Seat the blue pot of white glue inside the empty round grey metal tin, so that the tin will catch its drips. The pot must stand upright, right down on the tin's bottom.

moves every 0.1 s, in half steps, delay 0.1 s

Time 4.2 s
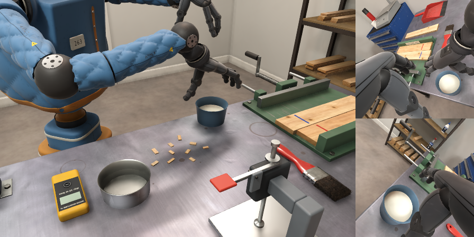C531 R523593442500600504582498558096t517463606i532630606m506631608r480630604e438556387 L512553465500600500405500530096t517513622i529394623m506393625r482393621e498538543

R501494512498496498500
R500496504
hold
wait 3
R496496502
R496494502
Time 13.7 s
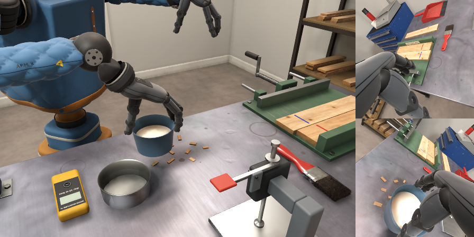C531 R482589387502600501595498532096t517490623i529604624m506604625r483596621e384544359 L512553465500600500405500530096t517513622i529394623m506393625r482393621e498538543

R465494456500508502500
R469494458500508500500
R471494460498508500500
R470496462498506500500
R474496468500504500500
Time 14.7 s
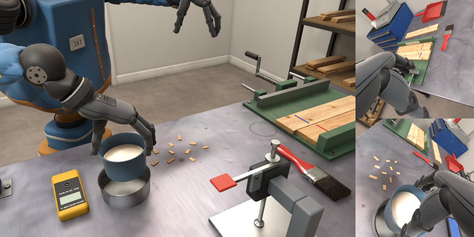C531 R470589369502600501598498522096t517490623i529604624m506604625r483596621e369535359 L512553465500600500405500530096t517513622i529394623m506393625r482393621e498538543

R494494500
hold
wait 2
R500496502
hold
R498496504
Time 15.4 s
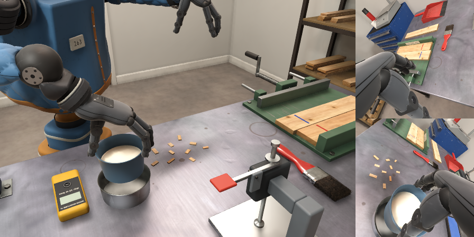C531 R469589368501600500598499522096t517490623i529604624m506604625r483596621e368535359 L512553465500600500405500530096t517513622i529394623m506393625r482393621e498538543

R498498504
R498500504
R500502502
R498506502
R498508502
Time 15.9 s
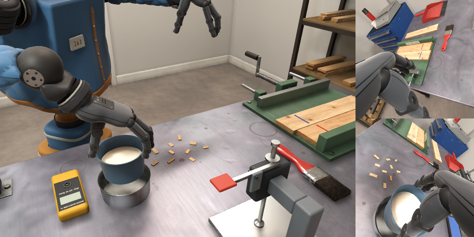C531 R469591369501600500598499522096t517490623i529604624m506604625r483596621e368535359 L512553465500600500405500530096t517513622i529394623m506393625r482393621e498538543

R498508502
R500508502
R500510504
R500512504
R500514504
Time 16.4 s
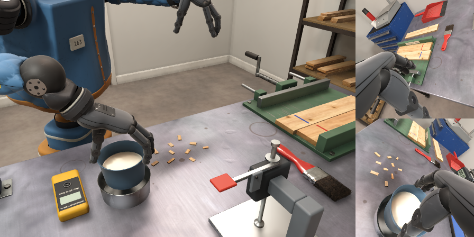C531 R469595369501600501598499522096t517490623i529604624m506604625r483596621e369536359 L512553465500600500405500530096t517513622i529394623m506393625r482393621e498538543

R498514502
R496514502
R498512502
R498512502t502520504i499486503m499492500
R498512502i499486503m499492500
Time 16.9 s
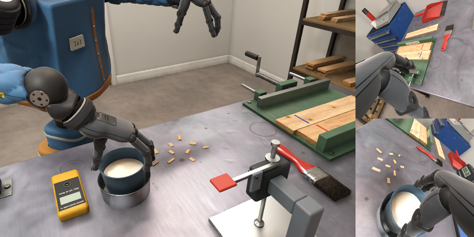C531 R469600369501600501598499522096t517490623i529604624m506603625r483596621e369537359 L512553465500600500405500530096t517513622i529394623m506393625r482393621e498538543

R498510504i499486503m499492500
R500510504i499487503m499493501
R500508502
R498508502
R498504502
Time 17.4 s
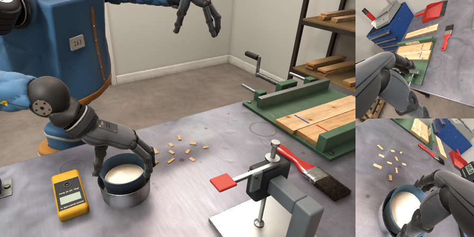C531 R469604369501600500598499522096t517490623i529604624m506603625r483596621e370538359 L512553465500600500405500530096t517513622i529394623m506393625r482393621e498538543

R498502502
R498502502
R498504502
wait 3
R496506502
hold
R496508502
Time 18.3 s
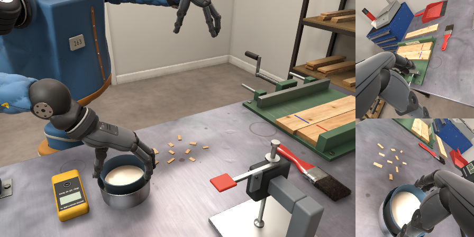C531 R469604369501600500598499522096t517490623i529604624m506603625r483596621e370539359 L512553465500600500405500530096t517513622i529394623m506393625r482393621e498538543

R496510502
R496510502
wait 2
R496506502
R496502502t500515503i500490502m499495500
R496500502t500505501i500497501m500498500
R496498502t500499500i500501500m500501500r500501500
Rt500499500i500502500m500502500r500502500
Rt500498500i500501500r500503500
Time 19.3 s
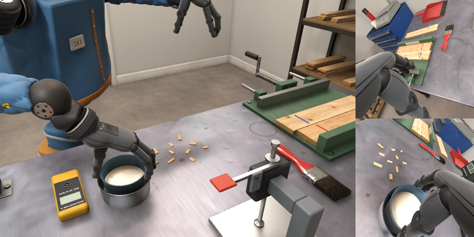C531 R469605368501600500598499522096t517488622i529606623m506604625r483597621e370539359 L512553464500600500405500530096t517513622i529394623m506393625r482393621e498538543

Rt500498500i500501500m500502500r500503500
Rt500496498i500503499m500505499r500505500
Rt500494497i501509496m500507497r499512497
Ri501509495r499511497
Ri500503498
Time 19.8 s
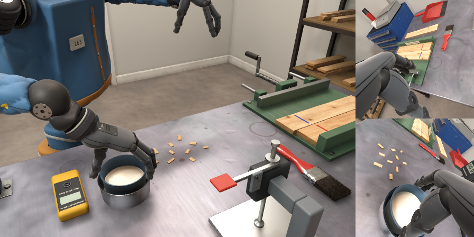C531 R469605368501600500598499522096t517482620i530612621m506611623r482607620e370539359 L512553465500600500405500530096t517513622i529394623m506393625r482393621e498538543

Ri500499500r500503499
hold
hold
Rt500500499m500499500
Rt500499499i501506496m500501499r500502499
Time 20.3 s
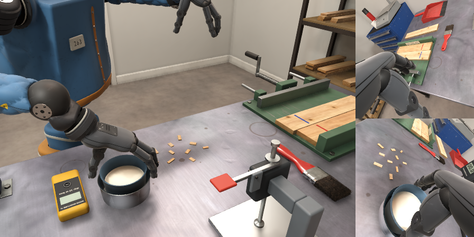C531 R469605368501600500598499522096t517482619i529609622m506613622r482611618e370539359 L512553465500600500405500530096t517513622i529394623m506393625r482393621e498538543

Rt500496498i501507496m500504498r500504497
Rt500496498i501506496
Ri501505496r500503498
hold
hold
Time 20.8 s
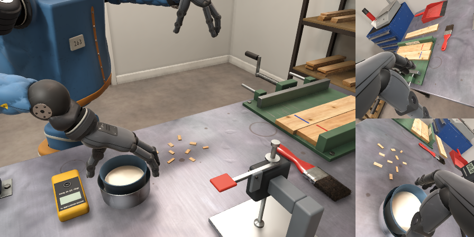C531 R469605368501600500598499522096t517478617i530614619m506616620r481616616e370539359 L512553465500600500405500530096t517513622i529394623m506393625r482393621e498538543

Rt500498500i500503498m500501499r500502499
Rt500495499i500504497m500504497r500504498
hold
hold
Rr500501499
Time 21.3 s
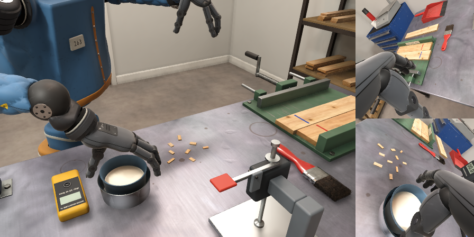C531 R469605368501600500598499522096t517476617i531619615m506620617r481620613e370539359 L512553465500600500405500530096t517513622i529394623m506393625r482393621e498538543

Ri500501500
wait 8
R500490502t500503500i499495503m500495503r501495503
R498484502t500498498i500500499m500501499r500501499
R498476502t500497498i500502499
R498468502
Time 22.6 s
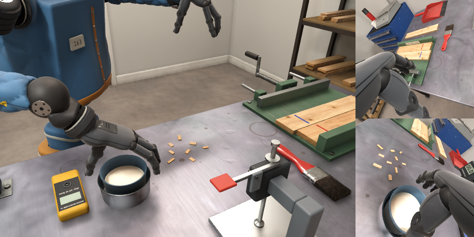C531 R469602368501600501598498522096t517476616i530618616m506620617r481619613e370538359 L512553465500600500405500530096t517513622i529394623m506393625r482393621e498538543

R498458504i500502499
R498452504
R496448504
R496444504
R496442506
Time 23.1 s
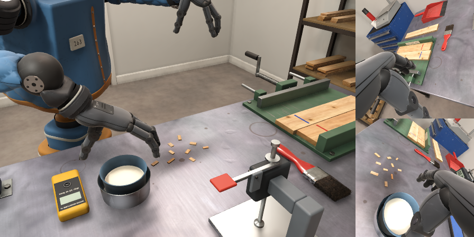C531 R469591369502600500598498522096t517473615i531620615m506621616r481621612e368536359 L512553465500600500405500530096t517513622i529394623m506393625r482393621e498538543

R493442508
R491442507
R488442505
R486446505
R485452507
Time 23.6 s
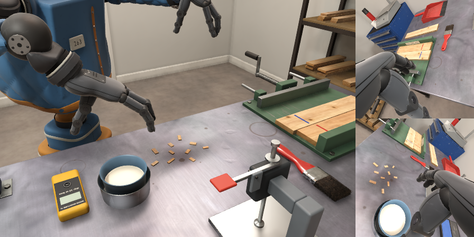C531 R466575370502600500598498522096t517473615i531620615m506621616r481621612e365532360 L512553465500600500405500530096t517513622i529394623m506393625r482393621e498538543

R485458507
R488464505
R490474505
R492484505
R494492504
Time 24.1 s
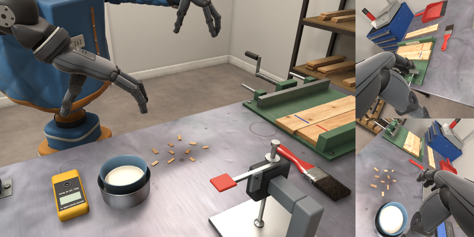C531 R463568371502600500598498522096t517473615i531620615m506621616r481621612e363530360 L512553465500600500405500530096t517513622i529394623m506393625r482393621e498538543

hold
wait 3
R500496504
hold
hold
hold
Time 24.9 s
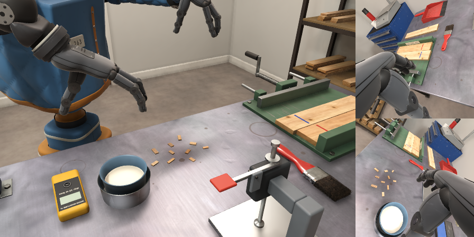C531 R463567371501600501598499522096t517473615i531620615m506621616r481621612e363530360 L512553465500600500405500530096t517513622i529394623m506393625r482393621e498538543

hold
hold
hold
hold
hold
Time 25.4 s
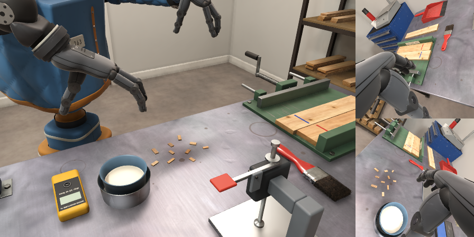C531 R463567371501600500598498522096t517473615i531620615m506621616r481621612e363530360 L512553465500600500405500530096t517513622i529394623m506393625r482393621e498538543

hold
hold
hold
hold
hold
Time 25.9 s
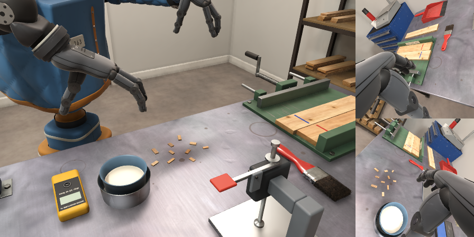C531 R463567371501600500598498522096t517473615i531620615m506621616r481621612e363530360 L512553465500600500405500530096t517513622i529394623m506393625r482393621e498538543

done
